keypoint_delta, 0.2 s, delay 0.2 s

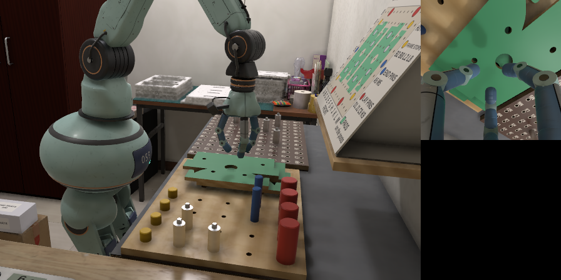R 82 325 896, 0 100 0, -12 0 99, 36, tips 0 -26 147, 23 13 146, -22 13 146. Base. Camera 1311, 1 32 95, 100 -3 0

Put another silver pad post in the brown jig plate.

R455501411500499495499500504i500500500m500501499
